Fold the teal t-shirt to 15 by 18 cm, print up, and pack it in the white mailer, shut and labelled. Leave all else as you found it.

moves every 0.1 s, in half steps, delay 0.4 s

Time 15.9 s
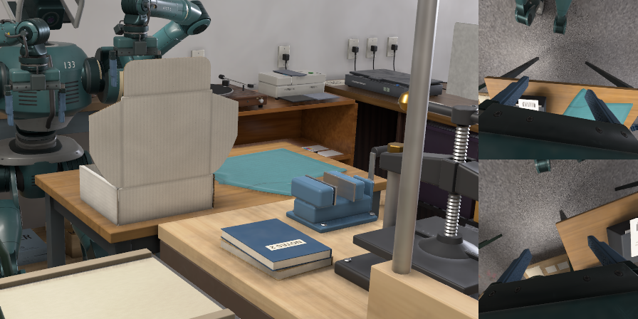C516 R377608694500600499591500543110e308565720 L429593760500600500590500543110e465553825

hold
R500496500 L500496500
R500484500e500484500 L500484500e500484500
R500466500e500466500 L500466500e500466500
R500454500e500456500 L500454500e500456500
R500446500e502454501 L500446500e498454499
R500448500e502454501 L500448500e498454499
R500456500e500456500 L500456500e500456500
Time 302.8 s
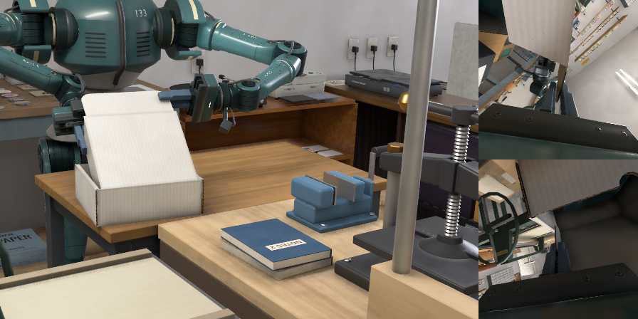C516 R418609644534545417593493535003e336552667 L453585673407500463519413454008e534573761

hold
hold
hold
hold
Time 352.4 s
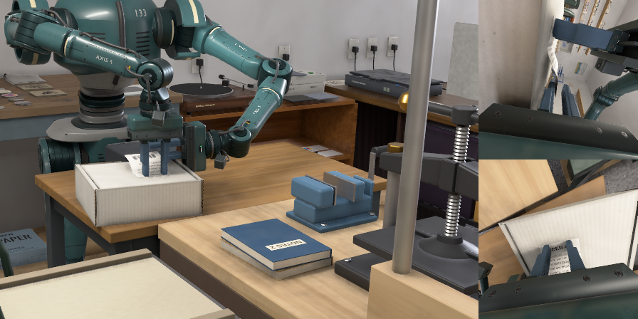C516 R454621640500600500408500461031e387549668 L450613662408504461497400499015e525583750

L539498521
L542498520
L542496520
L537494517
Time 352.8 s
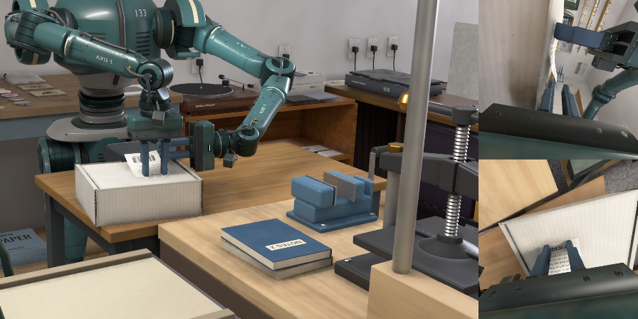C516 R454621640500600500408500461031e387549668 L456613665408504461497400499015e528582753

L528494511e510486511
L516498505
hold
hold
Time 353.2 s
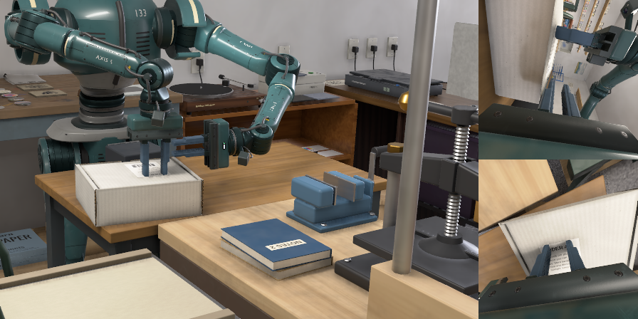C516 R454621640500600500408500461031e387549668 L465612669408504461497400499015e531580759

hold
hold
hold
R500496500
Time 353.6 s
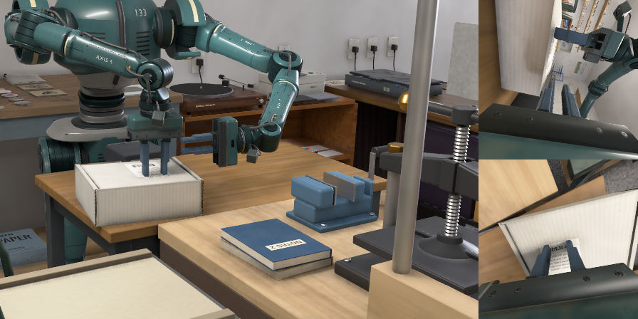C516 R454621640500600500408500461031e387549668 L467611670408504461497400499015e532579759

R500490500500500500495
R497486508
R492490516
R492496519500500500495
R492502516e489488498
R495506511501500498495
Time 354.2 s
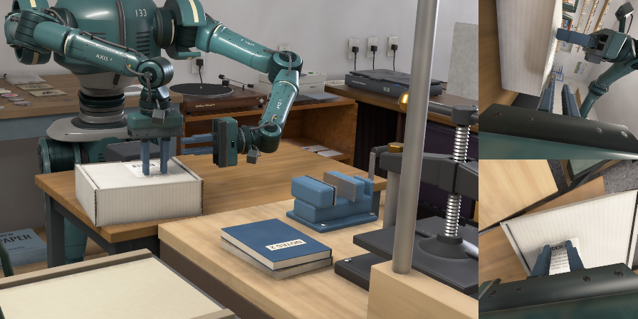C516 R454619641500600500408500461026e386548668 L467611670408504461497400499015e531579759

R498508503
R499512502
R500514500
hold
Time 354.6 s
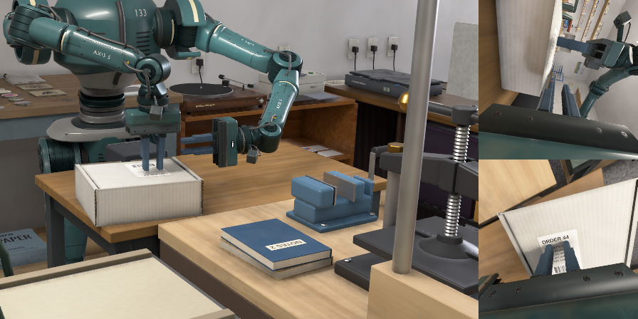C516 R453619644500600500408500461016e384546667 L467611670408503461497400499015e531579759

hold
hold
R500496500
R500488500500500500528
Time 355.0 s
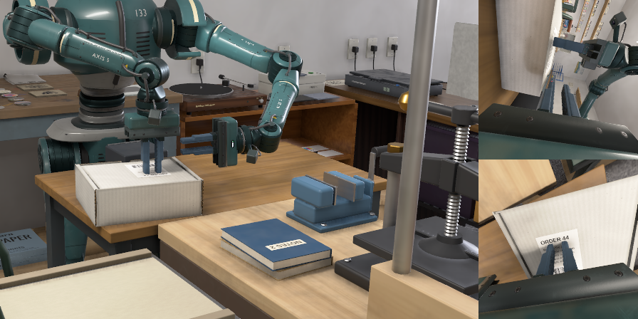C516 R453621644501600500408501461016e384547667 L467611670408504461497400499015e531579759

R498486506
R495490511
R493496515
R494502513
R496506509
R498510503
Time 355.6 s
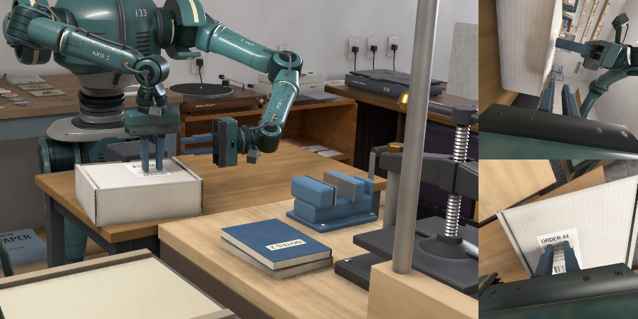C516 R452619645501600500408501461029e383546667 L467611670408504461497400499015e531579759

R500512500
R500514500
hold
hold
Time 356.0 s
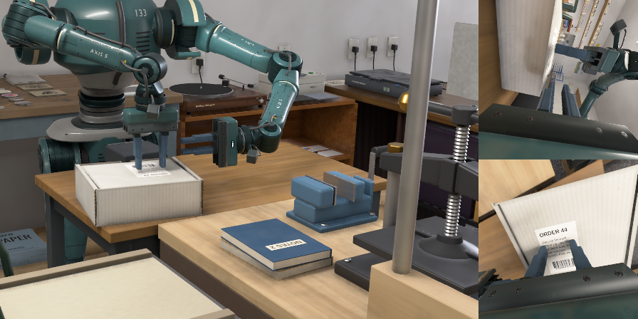C516 R451620647501600500408501461044e381546667 L467611670408504461497400499015e531579759

hold
R500496500
R499490502502500501495
R496486507
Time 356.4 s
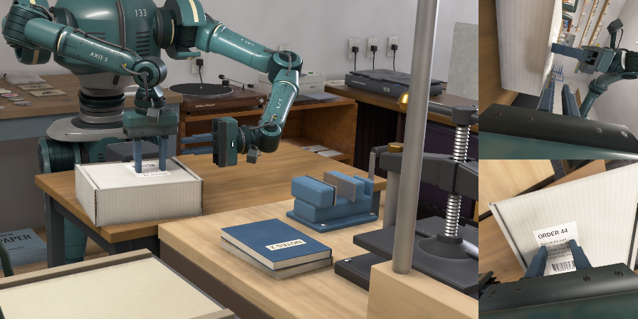C516 R451621647501600500408500461044e381547666 L467611670408504461497400499015e531579759

R490490512
R487496516500500500495e487486498
R490502515e493486500
R496506509500500500495e496496499
R499510502
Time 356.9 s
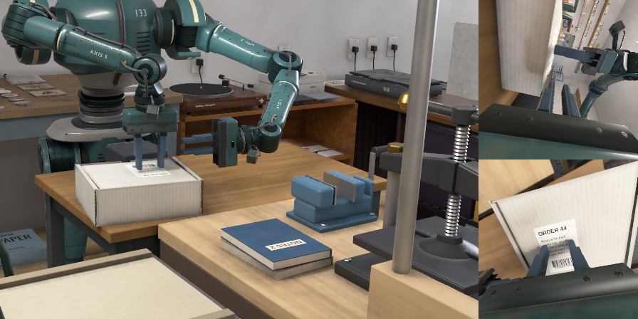C516 R450619649500600500408500461039e380545666 L467611670408504461497400499015e531579759

R500512500500500500495
R500514500 L500500500
R500508500500500500495
hold
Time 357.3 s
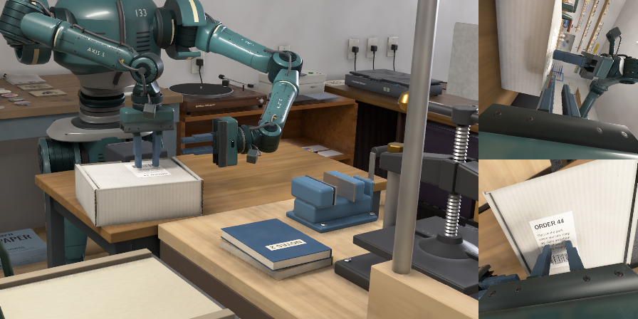C516 R449620651500600500408500461029e379544666 L467611670408504461497400499015e531579759

R502504501500500500495
hold
hold
R502496501
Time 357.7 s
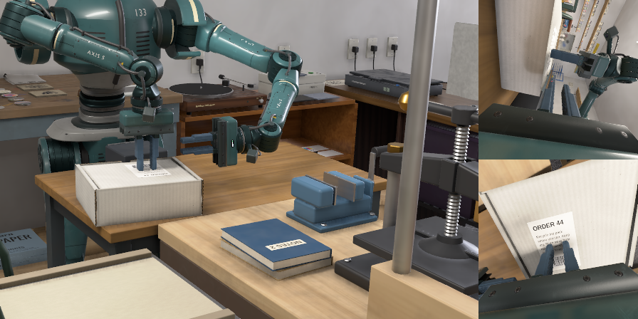C516 R449621651500600500408500462019e379545666 L467611670408504461497400499015e531579759

R501488503502500501528
R498486506
R494490513
R492496516
R493502515
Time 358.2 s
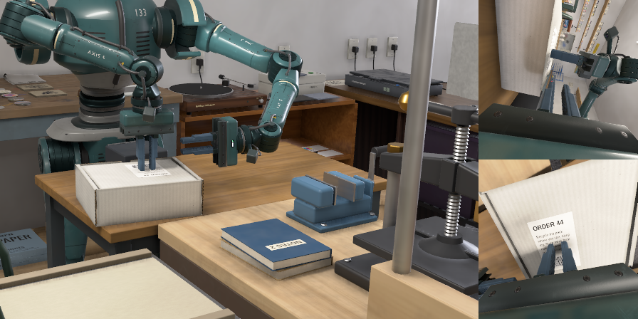C516 R449621651500600500408500462014e379544666 L467611670408504461497400499015e531579759

R496506509
R498510503
R500512500
R500514500
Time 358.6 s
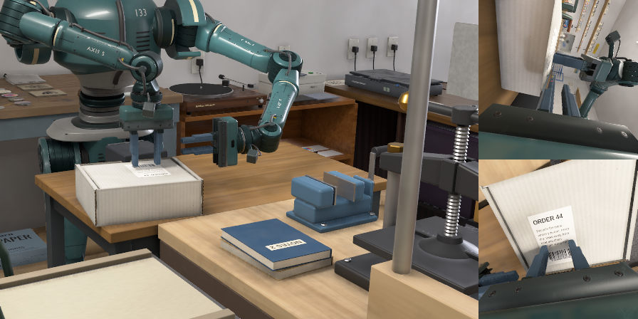C516 R448619654500600500408500462042e377543666 L467611670408504461497400499015e531579759

hold
R500506500
hold
hold
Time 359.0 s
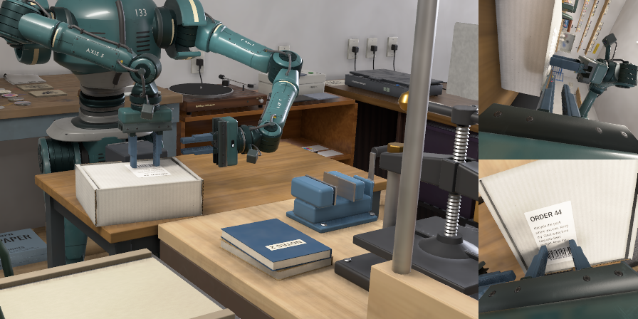C516 R448621654500600500408500462042e377544666 L467611670408504461497400499015e531579759

R500496500
R499488502500500500495
R497486508
R494490513500500500495e492484502
R492496516500500500495
R493500515
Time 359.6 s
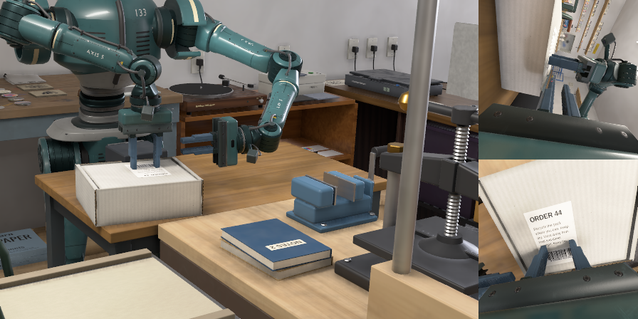C516 R448621654500600500408500462042e377544666 L467611670408504461497400499015e531579759

R496506509500500500495
R498510503
R499514502500500500495
R500514500
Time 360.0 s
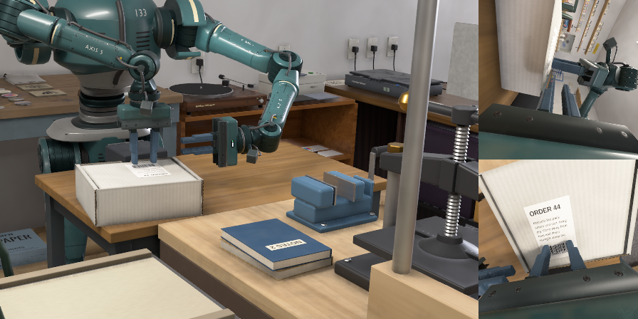C516 R447619657500600500408500462032e376542666 L467611670408504461497400499015e531579759

R500508500500500500495
hold
R500506500502500501497
hold
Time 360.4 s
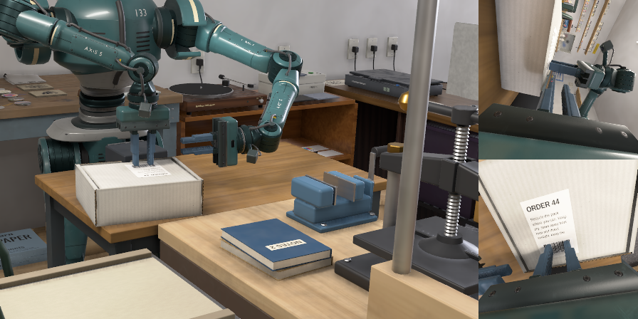C516 R446621658500600500408500462022e376543666 L467611670408504461497400499015e531579759

hold
R500496500
R500488500500500500527
R498484506
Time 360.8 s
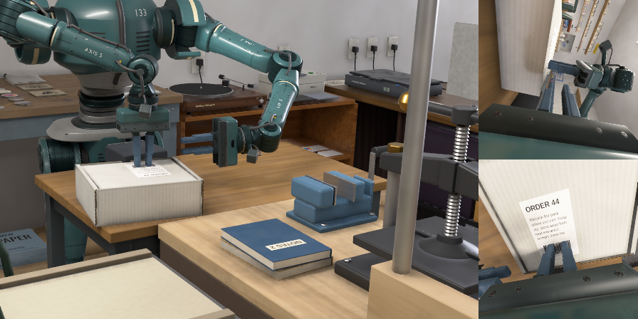C516 R446621658500600500408500462015e376543666 L467611670408504461497400499015e532579759

R494488513
R492496516
R493502515
R496506509
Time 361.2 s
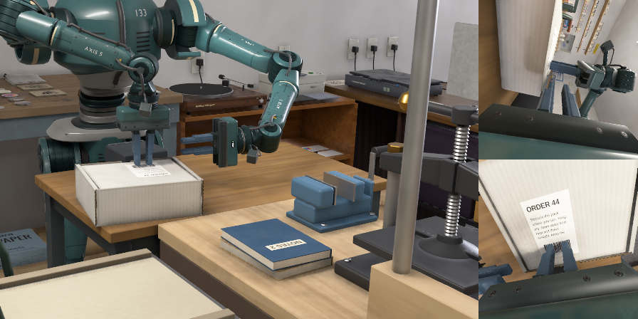C516 R446620658500600500408500462025e375542666 L467611670408504461497400499015e531579759

R498510503
R500514500
R500516500e504502501
hold
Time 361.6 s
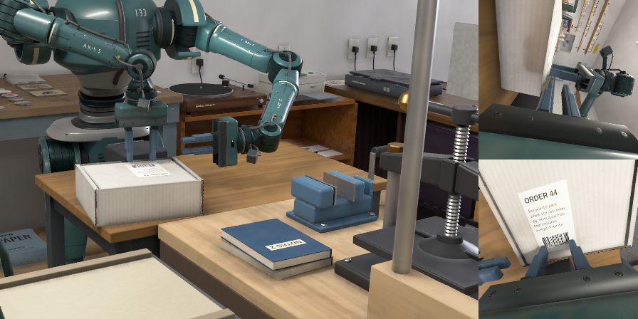C516 R445619661500600500408500462042e374541666 L467611670408504461497400499015e531579759

R500506500
hold
hold
R500498500 L506496502500500500506
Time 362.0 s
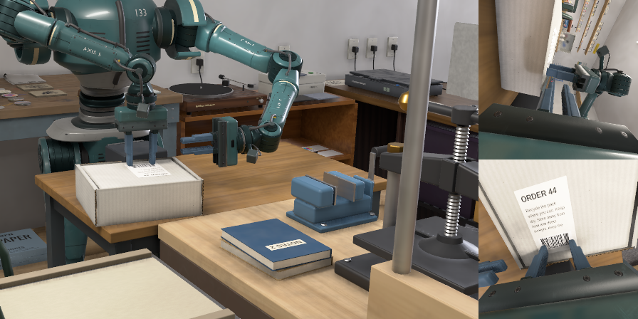C516 R445622661500600500408500462042e374542666 L467611670408504461497400499015e531579759

R500490500500500500506 L511492505501500498512
R500478500 L513488509
R498468499498500499509 L512486510501500498507
R498464496 L514484511
R494464494497500498506 L516484513501500498506
R493464493 L515484514501502498500
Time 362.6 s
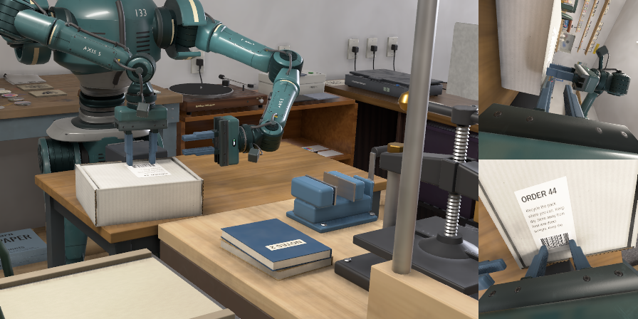C516 R445620661500600500408500462048e374541666 L469610671408504461496400498027e533578761

R493460493497500498504e487472506 L515482514502502497507
R489462491496502499500 L518480516501500496500
R486460489494506498504 L520480518501500496507
R480460487492508497500 L519478519503500495500
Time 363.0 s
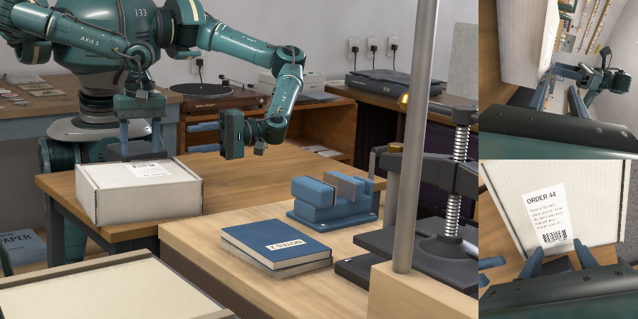C516 R444613660501600498408500462060e371537666 L472607673408506461495400498040e535575764

R477460485492508497505 L517476521503500495508
R471460481492508497500 L518474524501500496500
R466460478493508500504 L520474528502500497507
R461458475493508500500 L519470529503500495500
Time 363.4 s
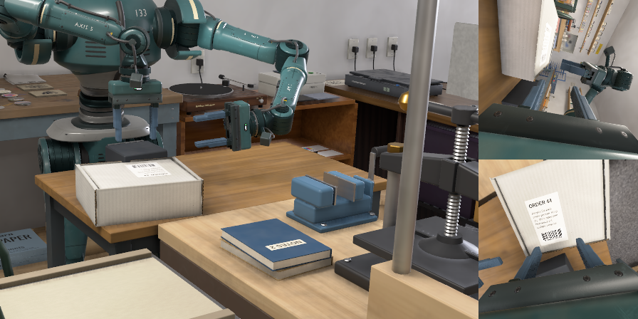C516 R441604658502600494407500464068e366531667 L476603677408509462492400497054e537570769

R458456473492508497504e455476511 L521468530503500495507
R452456471492508497500e449478512 L521466533502502494500
R448458471492508497504e446484513 L522466536501502496507
R445456467492508497500e445486514 L522464536502500497500
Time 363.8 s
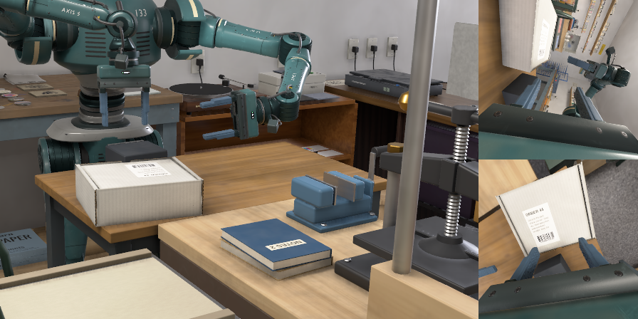C516 R435595654503599488405499470077e358527669 L480597682409513462488401495069e540566776

R442454465494508498505 L524464537503500495507
R439454462494508498500 L524460540502500494500
R439458465492508497500 L523462539501500496500
R462472478 L514476523501502498500
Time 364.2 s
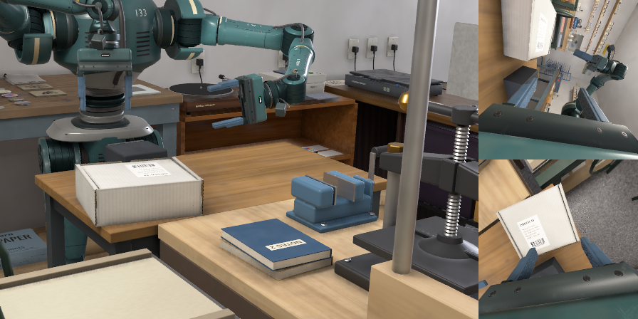C516 R424586648505598482403500476085e347523672 L485590690409517462485401494083e541561784

L505492508
R501500498
L500500500500500500500
hold
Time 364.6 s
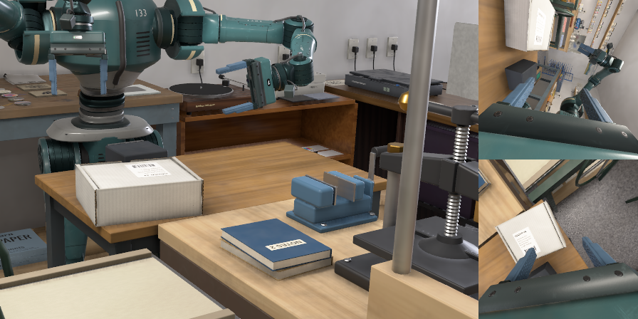C516 R411577641505597477402501481090e336523675 L490582698410520462481402493090e541557793

hold
hold
hold
hold
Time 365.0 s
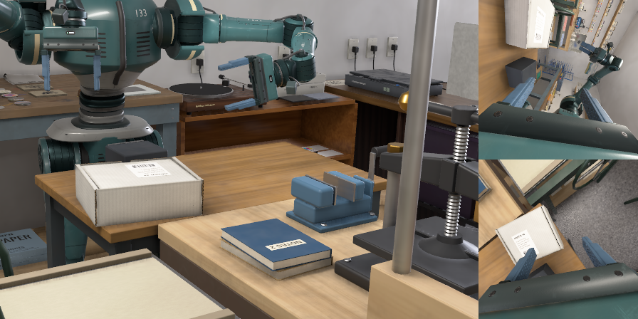C516 R411576641505597476402501481090e336523675 L490581698410521463481402492090e541557793

hold
hold
hold
hold
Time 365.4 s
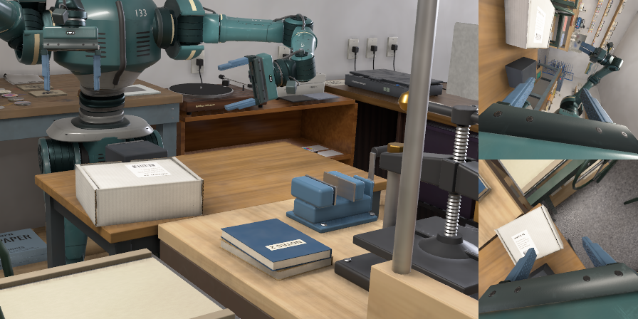C516 R411576641505597476402501481090e336523675 L490581698410521463481402492090e541557793

hold
hold
hold
hold
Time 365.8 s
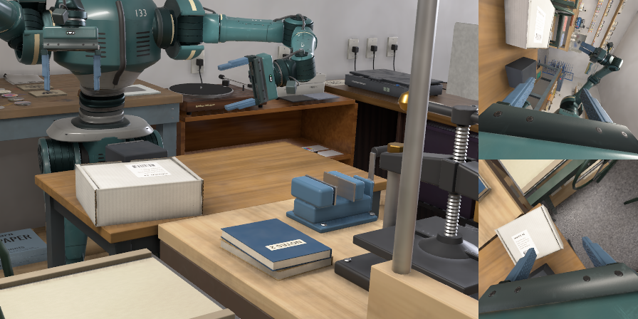C516 R411576641505597476402501481090e336523675 L490581698410521463481402492090e541557793

hold
hold
hold
hold
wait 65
done
